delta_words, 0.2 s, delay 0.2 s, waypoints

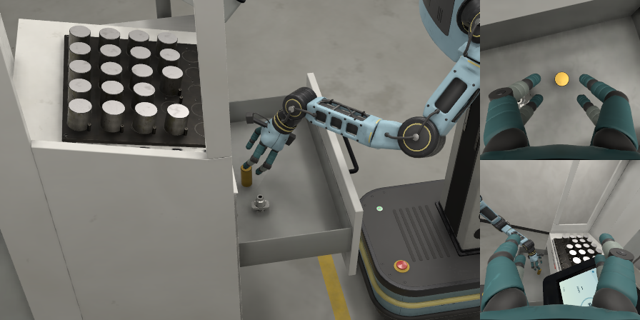R -3 868 1840, -10 7 -99, -94 -33 7, 112, tips 19 -66 131, 19 66 131, -19 66 131, -19 -66 131. L -5 1383 1435, -51 86 5, 10 0 99, 56, tips 18 36 131, 19 -36 131, -19 -36 131, -19 36 131. Camera 1484, -2 70 72, 100 3 0

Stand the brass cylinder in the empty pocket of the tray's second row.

R right 0 tipaway 0 L left 1 down 5 away 3 cw 1 tipleft 1 open 1t500500500i500500500m500500500r500499500
